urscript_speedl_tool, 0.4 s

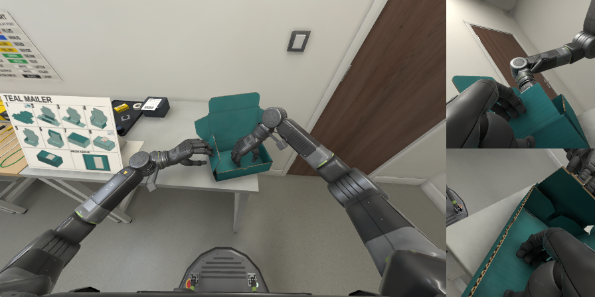R 100 512 384, 12 99 3, -97 12 -23, 51, tips 15 14 125, 21 81 126, 4 79 126, -13 80 121, -27 82 109. L -62 446 350, 80 56 22, -54 83 -15, 35, tips 15 -22 124, 21 -71 125, 4 -72 125, -12 -73 122, -28 -75 109. Base. Camera 1384, 0 74 67, 100 0 0

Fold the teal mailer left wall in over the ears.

speedl(in_tool([0.000, 0.000, 0.000, 0.00, 0.00, 0.00]), a=5) # right
rq_move(108) # right
set_thumb([0.000, 0.000, 0.000]) # right
set_index([0.000, -0.003, -0.001]) # right
set_middle([0.000, 0.000, 0.000]) # right
set_ring([0.000, 0.000, 0.000]) # right
set_little([0.000, 0.000, 0.000]) # right
speedl(in_tool([-0.001, -0.021, 0.037, -0.13, 0.03, 0.03]), a=5) # left
rq_move(159) # left
set_thumb([0.000, 0.000, 0.000]) # left
set_index([0.000, -0.002, 0.002]) # left
set_middle([0.000, 0.000, 0.000]) # left
set_ring([0.000, 0.000, 0.000]) # left
set_little([0.000, 0.000, 0.000]) # left
set_base([0.000, 0.000, 0.000])
